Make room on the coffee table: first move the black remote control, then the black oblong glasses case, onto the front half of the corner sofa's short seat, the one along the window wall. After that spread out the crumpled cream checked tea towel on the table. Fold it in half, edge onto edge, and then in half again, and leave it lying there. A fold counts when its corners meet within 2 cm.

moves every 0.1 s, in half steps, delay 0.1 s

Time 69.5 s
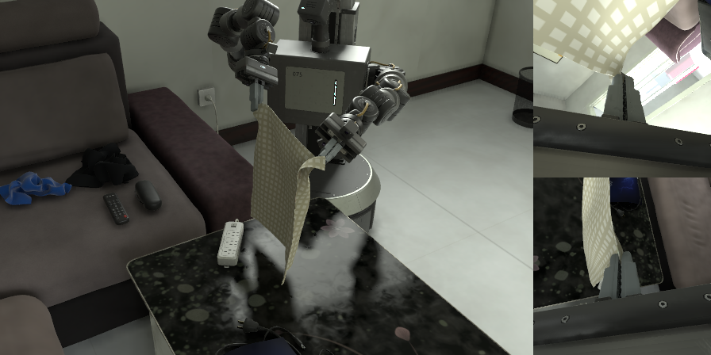C532 R491655580498566425424450458002e468632683 L527655515449509414573557462002e589669629

hold
hold
hold
hold
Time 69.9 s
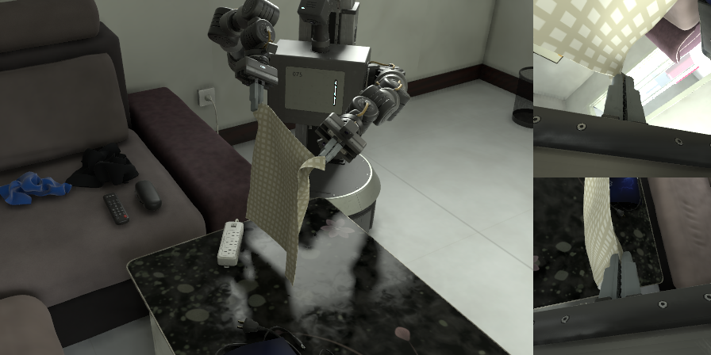C532 R491655580498566425424450458002e468632683 L528655515449509414573557462002e589669629

hold
hold
hold
hold
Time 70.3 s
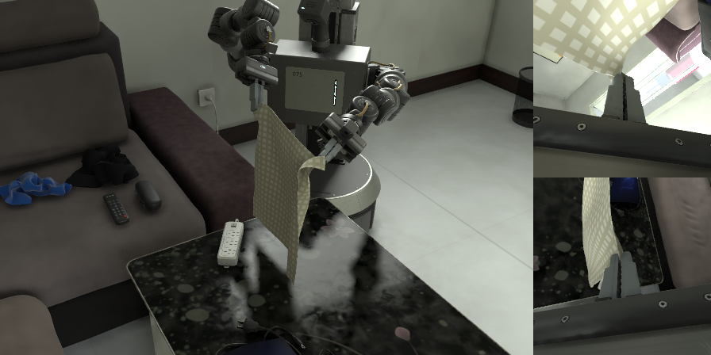C532 R491655580498566425424450458002e468632683 L528655515449509414573557462002e589669629

hold
hold
hold
hold
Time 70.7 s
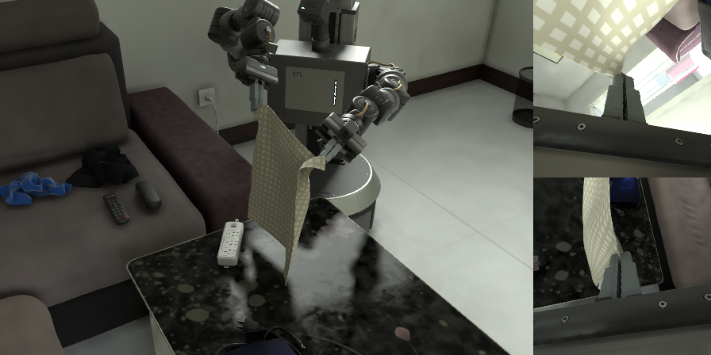C532 R491655580498566425424450458002e468632683 L528655515449509414573557462002e589669629

hold
hold
hold
hold
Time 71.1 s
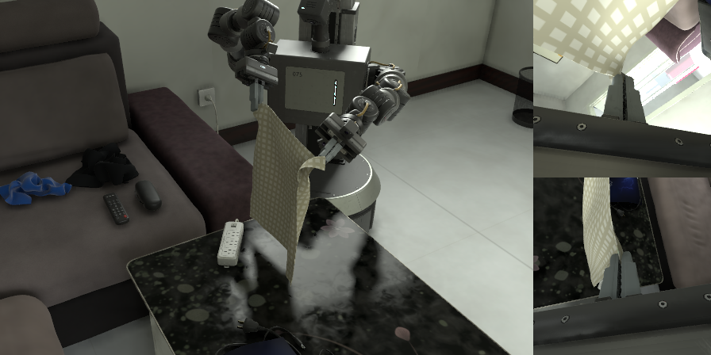C532 R491655580498566425424450458002e468632683 L528655515449509414573557462002e589669629

hold
hold
R502510504 L503510502502500501500
R507524508 L509524505503500502500
R515544518 L520546509507500504500
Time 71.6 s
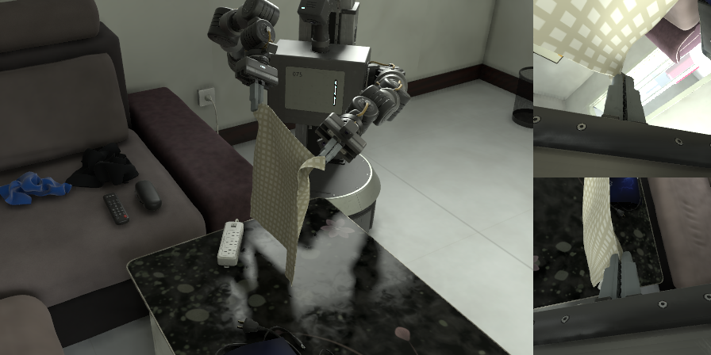C532 R492656581498566425424450458002e466632683 L528656516449509414573558463002e592672627

R527560525499498502500 L532558516508502507500
R539566532 L544566523511504509500
R550566533497498501500 L553568528515506511500
R555564534497498501500 L557566530516506512500
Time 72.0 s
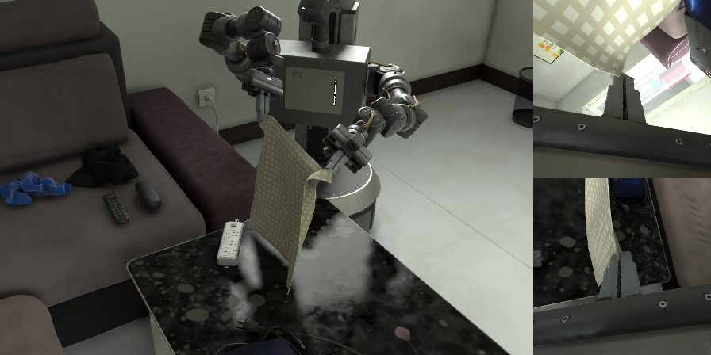C532 R498668586498565424425449458002e459636682 L535668520447513416569564466002e609687623

R555564534497498501500 L558566531516506512500e584558502
R556566535497498501500e509508492 L557566530515506511500
R558566536496498500500e517500494 L557566530515506511500
R557566533498498499500e522506490 L557566530516506509500
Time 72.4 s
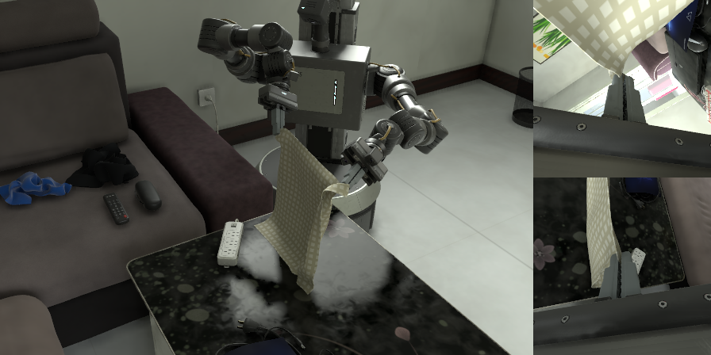C532 R509682593498563423425448459002e461638679 L546682526443517420563572470002e625699625

R554564531499498497500e523512483 L557566530516506509500
R555566534499498497500 L557568530514504508500
R556566532499498497500 L557566530515504506500
R556564532499498497500e541512484 L557566530515506506500
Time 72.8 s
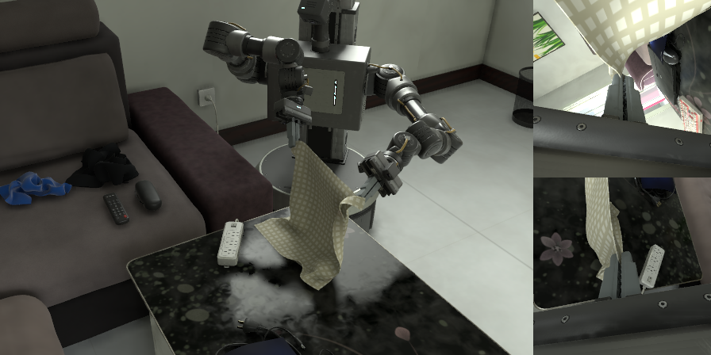C532 R521696599500562422425448459002e467642675 L558695532439521424557578476002e638709629

R556564532499498497500e548504488 L557566530515506506500
R556566535498498496500e552508486 L558568531514506508500
R556566532499498495500e550520480 L558566531515504506500
R556566532500498496500 L557566530515504506500
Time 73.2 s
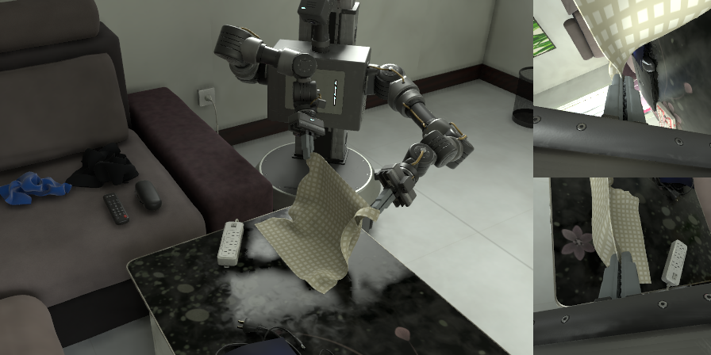C532 R532709606503561421424450459002e477644672 L569709539435526428553583482002e650716635

R557566533501498494500 L557566530516504504500
R557564533501498494500 L558566531516504504500
R557566533501498494500 L557566533515504502500
R559564534500498493500 L559566534515502502500e552512539
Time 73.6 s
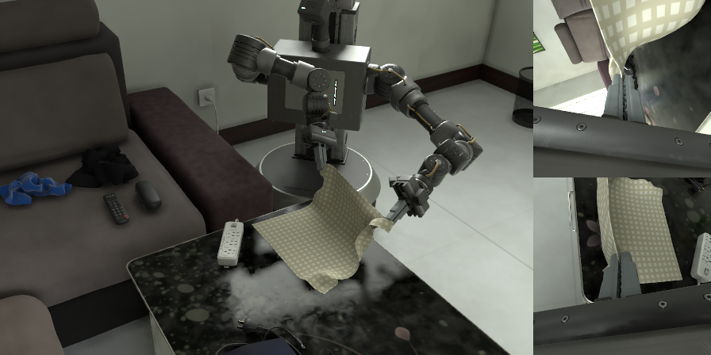C532 R544722612506562422423453457002e488651668 L581722545433532433550586490002e660721643

R559562534501498491500 L557564533513502501500e551508540
R558564536501498491500 L560564532513500501500
R557564533501498491500 L558564531512500500500
R557562533499496490500 L556562532509500501500
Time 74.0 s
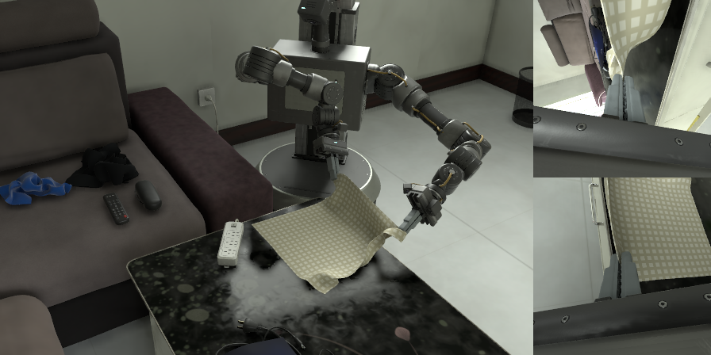C532 R554734618510562422421457456002e497658666 L592734551432536437549587497002e668723649

R554556531499496490500e546554492 L552556530507500500500
R540540523498498492500e524564486 L538540522
R524526514e506564485 L524526514504498500500
R510512506e499542490 L512512507
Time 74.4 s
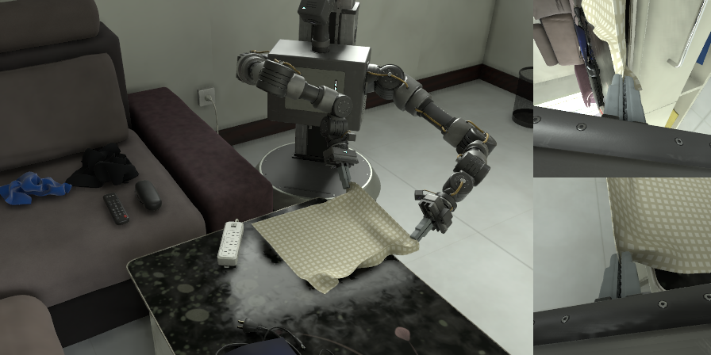C532 R565745624515560422419462455002e506669664 L602745557432540439549587502002e675724656

hold
hold
hold
hold
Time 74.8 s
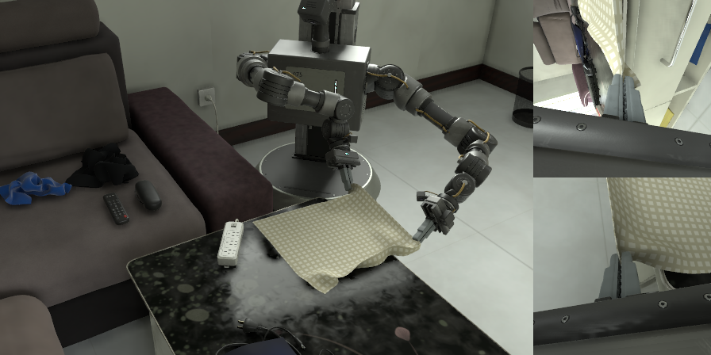C532 R566747625516560421419462455002e506674663 L604747558432540439549587503002e676725658

hold
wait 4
R501500503500500500524 L500500500500500500524
hold
hold
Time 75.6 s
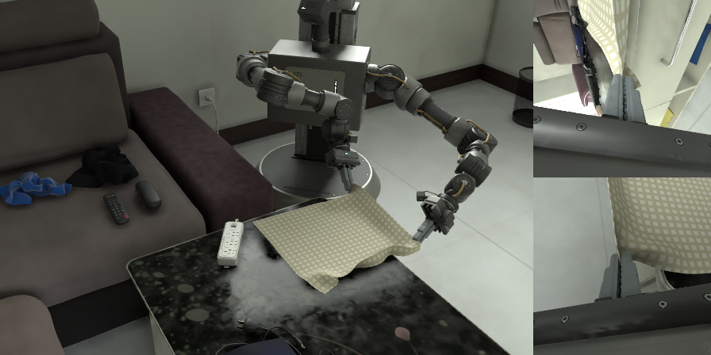C532 R566747625516560421419462455006e506674663 L604747558432540439549587503003e676725657

hold
hold
hold
hold
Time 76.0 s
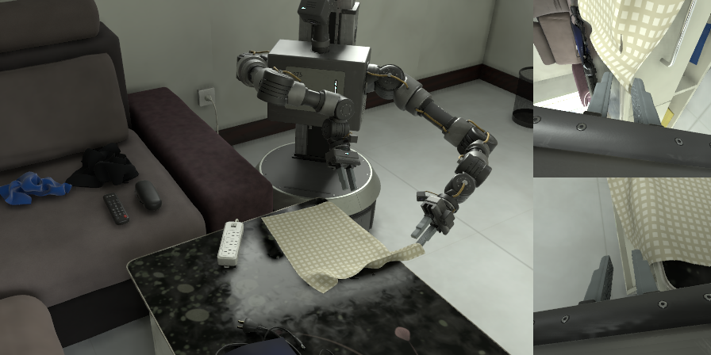C532 R566747625516560421419462455026e506674663 L604747558432540439549587503026e676725657

hold
hold
R498488503 L503486502
R497476510 L506470506499502497500
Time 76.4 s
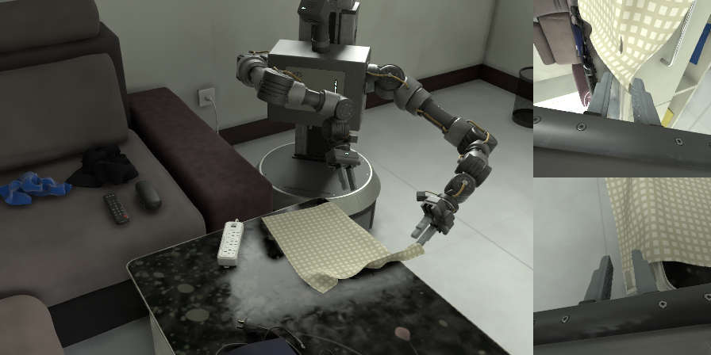C532 R566747625516560421419462455026e506674663 L604747558432540439549587503026e676724658

R491456516501498498500e495444513 L507444511493506489500
R484444516503498499496e490414522 L504430516485512478496
R473450503504498500500e474414522 L491436511473520464500
R466468487507496500494e455438514 L479454504464526450494
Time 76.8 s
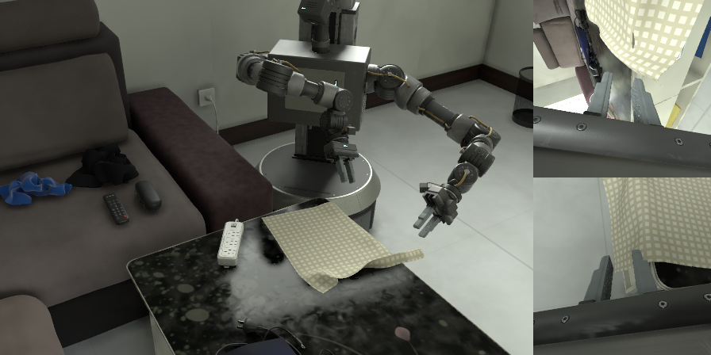C532 R564738628517560422419463454026e504660666 L605735560433543439558581494026e678717656

R464482475509496501500 L469474498459530442500
R465484473509496501497 L467476497458532441497
R465488473509494501500 L467480497459532442500
R463490472509494501500 L465482496459534442500
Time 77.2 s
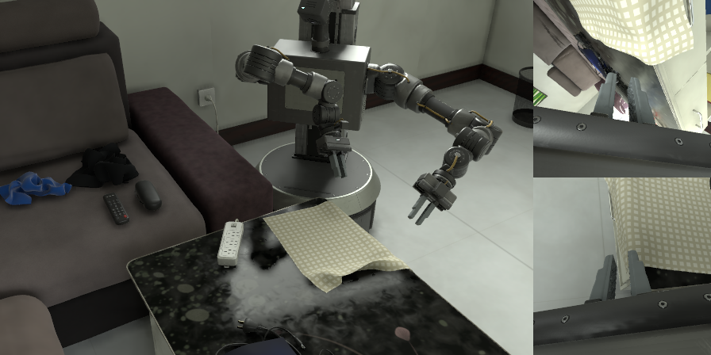C532 R557734623519565426421466450017e491656666 L599729560439551439579547460017e674711650

R460490470509494501500 L463484497459534442500
R461490468507496500495 L460486498461536443495
R458492464507496500500 L460490498463536444500
R456494463509494501500 L455492497466538443500
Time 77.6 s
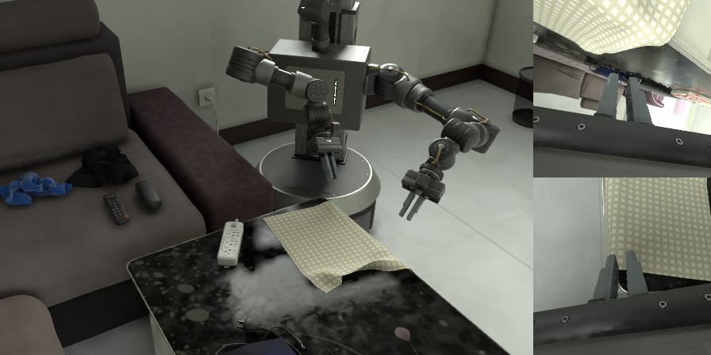C532 R549732617521569431423468445012e477657666 L591726559446557438575499433012e667706643

R454494460509494501500 L454496496466540443500
R454494460509494501497 L453498498466540443497
R454496460509496501500 L453504498467540444500
R455500458507496500500 L450504499467542444500e454472471
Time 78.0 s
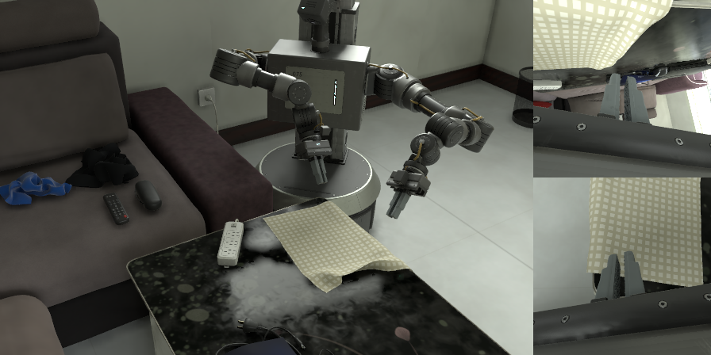C532 R539731608523574436425472440008e466659667 L581726559453562438544456422008e658702637

R453502457507494500500 L451508497469544445500e453472473
R453504457507494500500 L451510497469544445500e457478475
R455506458507496500500e476508505 L453514498470546444500e452480475
R456508456506496501503 L454514496472546445503e453478478
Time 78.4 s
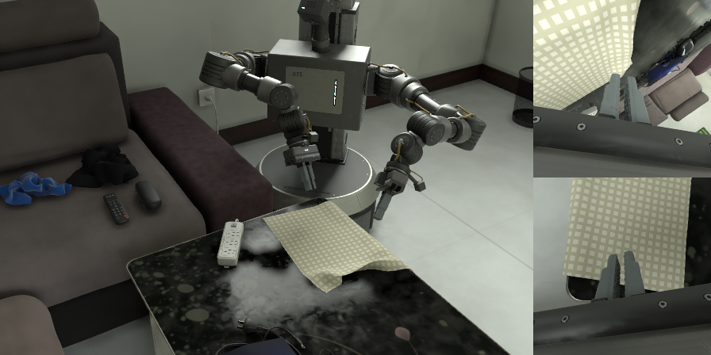C532 R530731600525577441427475436008e459662668 L571728558459566437497430428008e649697632

R458508457506496501503 L454516496472546445503
R458514460506496501492 L454522496473548447492
R458516457504496500500 L454524496474550446500
R459516458504496500500 L456526496474550446500
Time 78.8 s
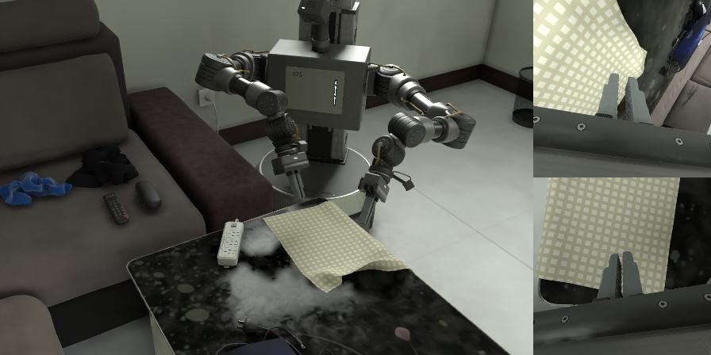C532 R521734591526580446430477433000e457664667 L562732557464569437448429452000e640694628

R461516459505498499500 L457524494474546448500
R465516464504498500500 L461522496478544453500
R474510473503498499500 L471516497484532463500
R484506484502498501500 L482508499488520477500
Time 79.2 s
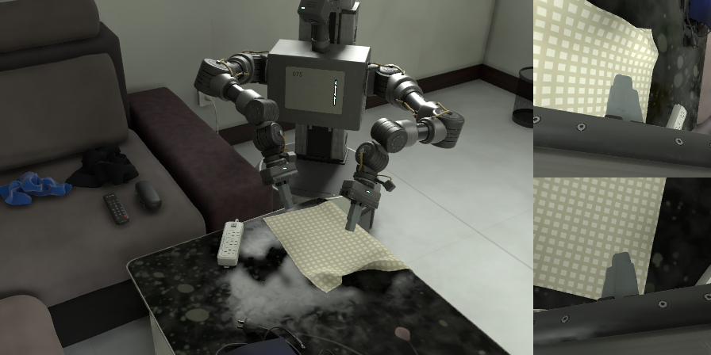C532 R514737583528582449431480430000e457668666 L554737556468571437416449485000e631691625

R492502491 L491504499494510490500
hold
R500500500 L500500500500500500500
hold
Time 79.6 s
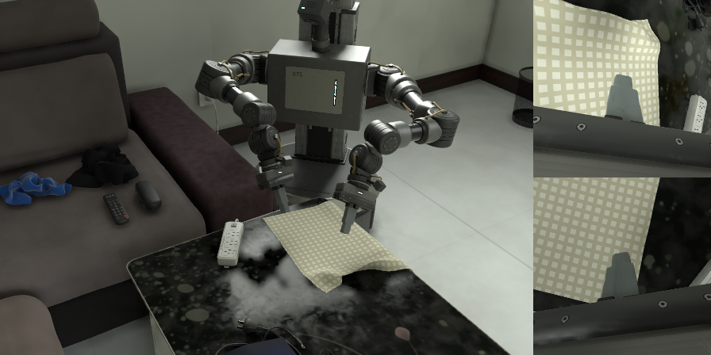C532 R512738581528582450431480430000e458668666 L552738556469571436411455492000e630691625

hold
R502502504 L495500488496504495500
R505504507499502497500 L491502472490508490500
R511508513499504495500 L482508443480516482500
R516512516497506494500 L475512419473522475500
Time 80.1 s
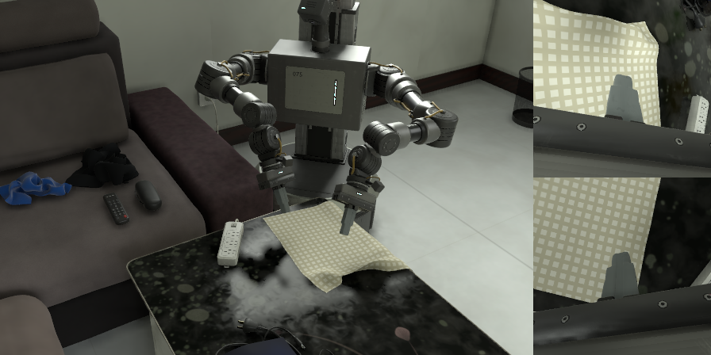C532 R513738582528582449431480430000e457669666 L551738554470570435410457496000e628691625

R520514521495506493500 L468514403467526469500
R521516524495506493500 L466514395463528467500
R519526523495506493500 L468522399463528467500
R519538520495504493500 L471534410466524471500
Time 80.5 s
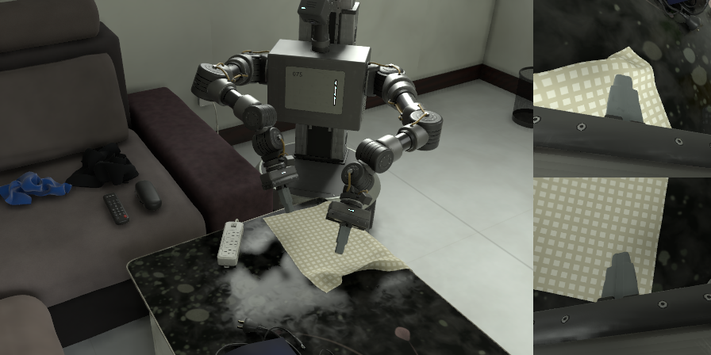C532 R517741586530578445427482434000e453672667 L544741532471560425404481522000e611694623

R512550511499502495500 L482546443478516483500
R504554505 L492552477
R502538501 L500538496497500498500
R500520500 L499522502498500499500
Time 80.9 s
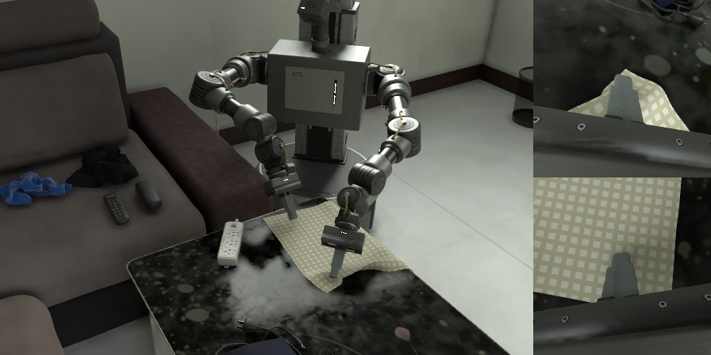C532 R519751589531577444425484436000e452679666 L541750522470553421406495533000e603701624

hold
hold
hold
hold
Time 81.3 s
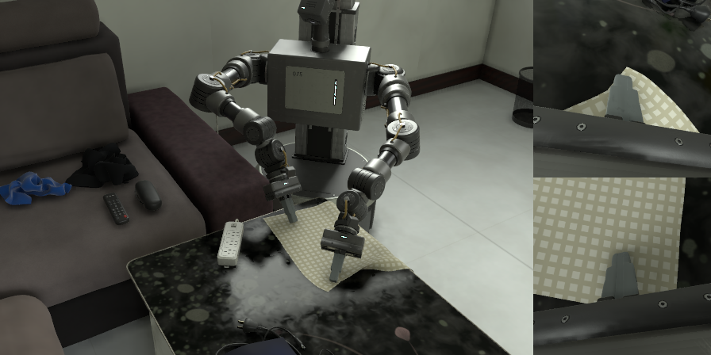C532 R519752588532576444425484436000e452680666 L541751523470553420406496533000e603701624

hold
hold
hold
hold
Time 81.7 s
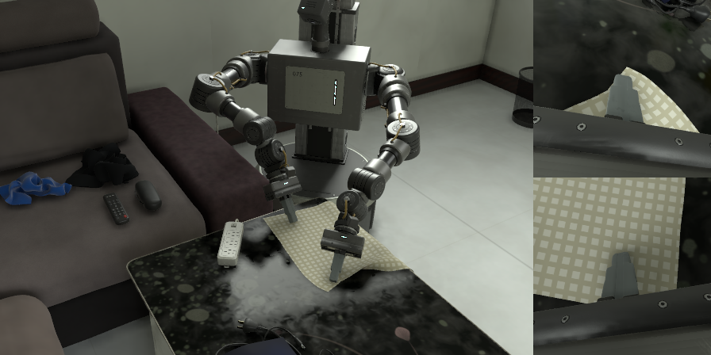C532 R519752588532576444425484436000e452680666 L541751523470553420406496533000e603701624

hold
hold
hold
hold
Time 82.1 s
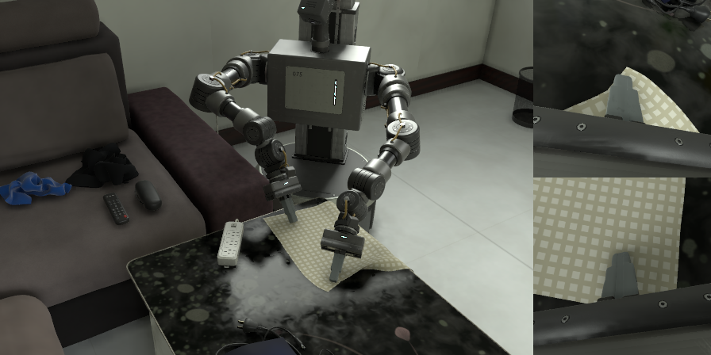C532 R519752588532576444425484436000e452680666 L541751523470553420406496533000e603701624

hold
L499506497
L497506494
L491506483
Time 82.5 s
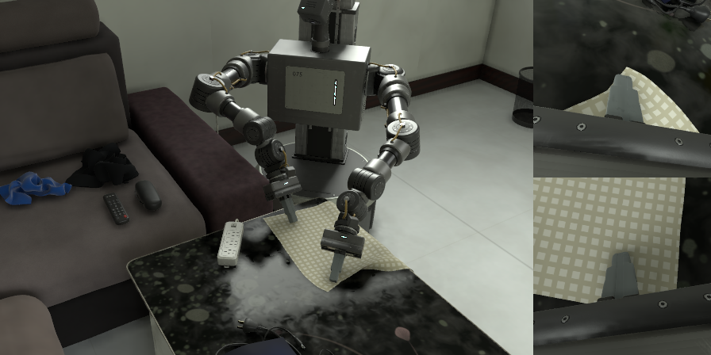C532 R519752588532576444425484436000e452680666 L541751522470553420406496533000e602701624

L487508474
L485508470
L490518473503500499500
L494512478500498500500
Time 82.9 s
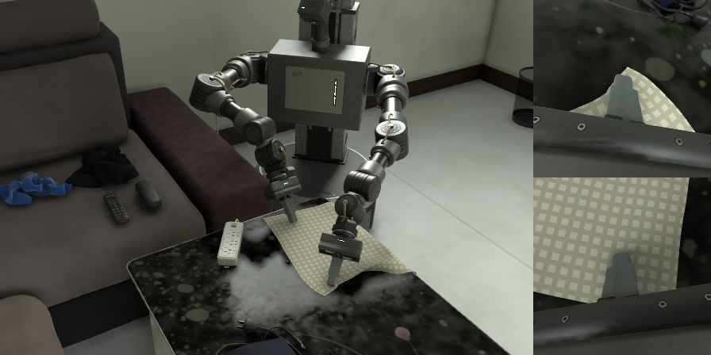C532 R519752588532576443425484436000e452680666 L538751517469553421406496533000e588703627

L497508485499498502500e421522529
L497506489e458528522
L499506495503500499500e482528511
R498508503502500501500 L497506498504500498500
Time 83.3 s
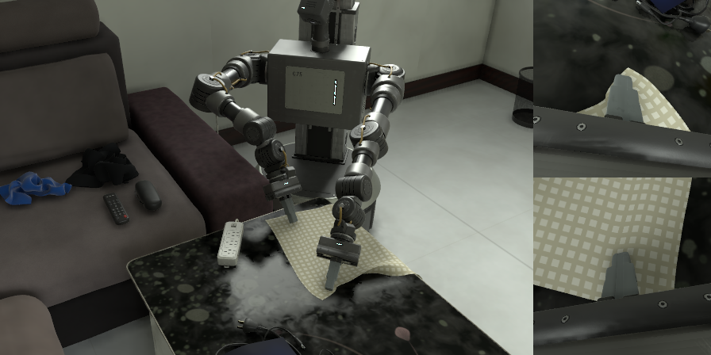C532 R519752588532576443425483436000e452680666 L537751515469551420406495533000e577708630

hold
hold
hold
hold
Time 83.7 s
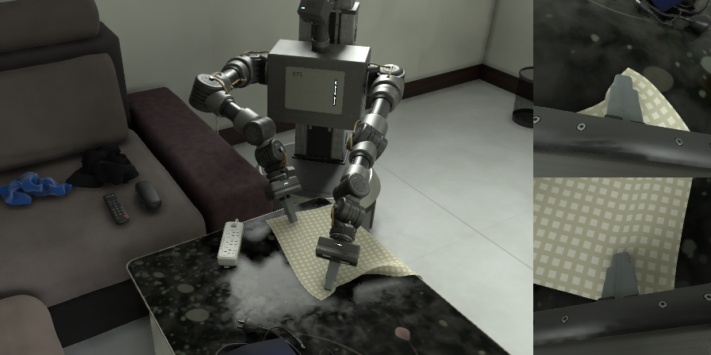C532 R519752588532576443425483436000e451680666 L537751515469552421406495533000e577708631

hold
hold
hold
hold
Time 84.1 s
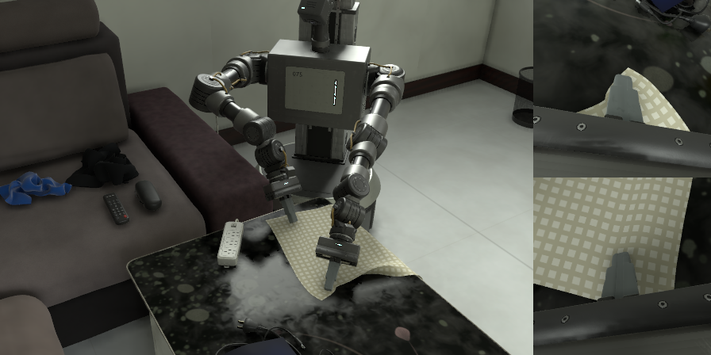C532 R519752588532576443425483436000e451680666 L537751515469552420406495533000e577708631

hold
hold
hold
hold
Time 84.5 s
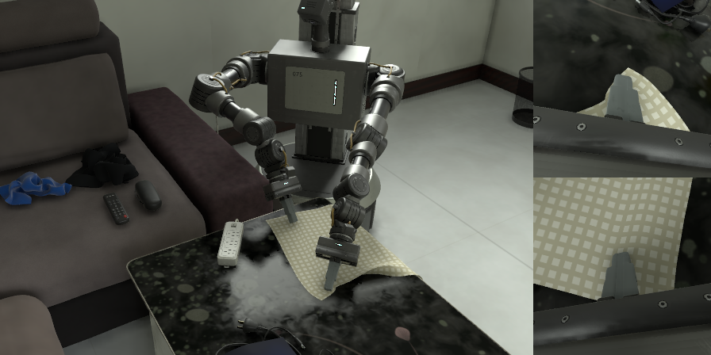C532 R519752588532576443425483436000e451680666 L537751515469552420406495533000e577708631

hold
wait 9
L503498499
L505494499
L507482500e530448480
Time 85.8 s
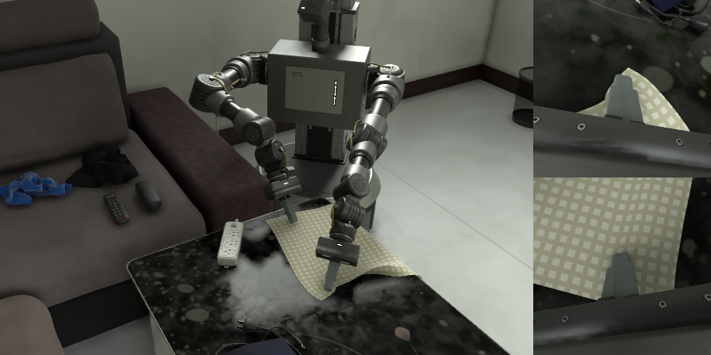C532 R519752588532576443425483436000e451680666 L537751514470553421406495533000e576708631

R499508502 L503468506
L503454518500500500500
L512474535504502498500
L524482546504502500500e597434480
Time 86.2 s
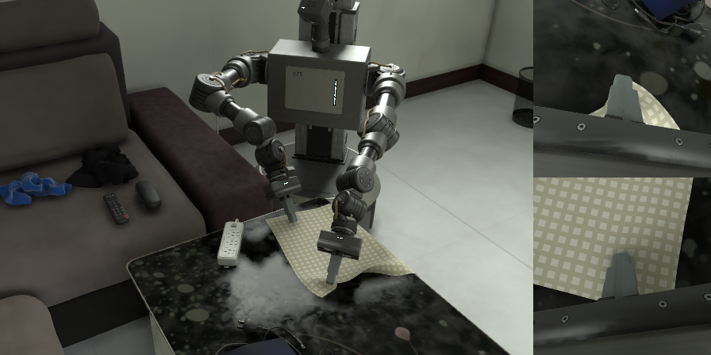C532 R519752588532576443425484436000e451680666 L538745517470553421406496533000e590690625

L531486559506502501500e608448488
L537492576507502500500e614452498
L546498593507504500500e614450503
L551510601509504501500
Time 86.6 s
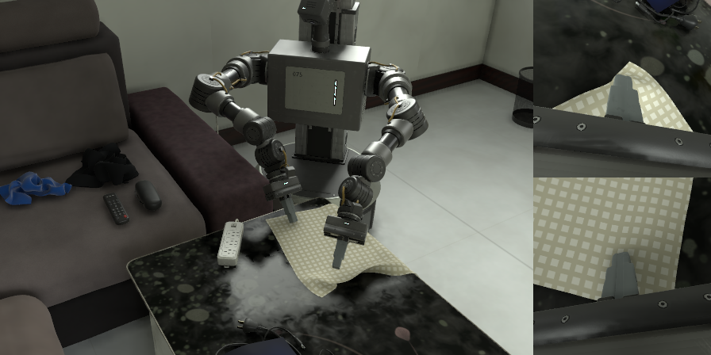C532 R519752588532576443425484436000e451680666 L545742530469555423406495534000e613680624

L546526589509504501500
L529550554
L513562521
L502550504
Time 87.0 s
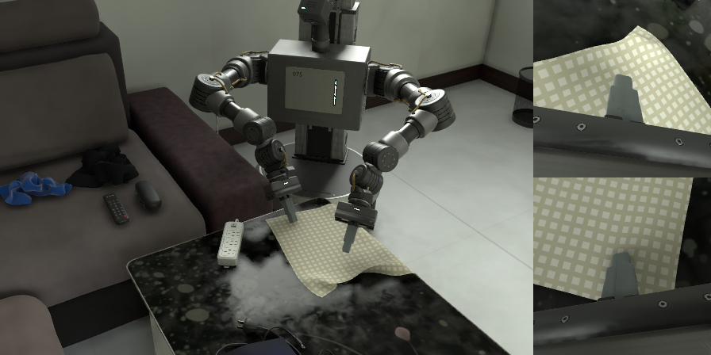C532 R519752588532576443425484436000e451680666 L552747545467558425407493536000e625680625

L500522500
hold
hold
hold
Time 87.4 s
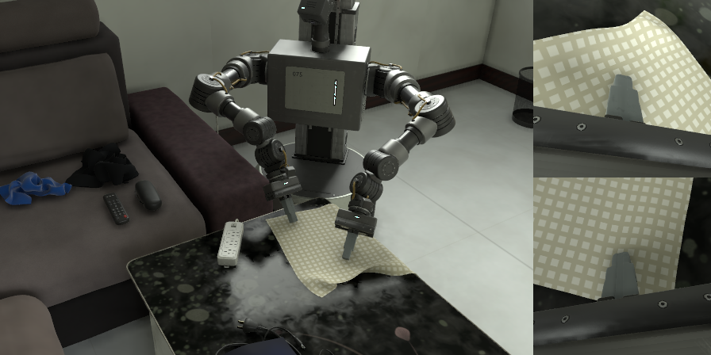C532 R519752588532576443425484436000e451680666 L552751545467558426407493536000e624681625

L500506500
R496508502 L501508503
R487508511 L497508517
R476508518 L494508535
R465508524 L491508548503500499500
R464508526 L490508550
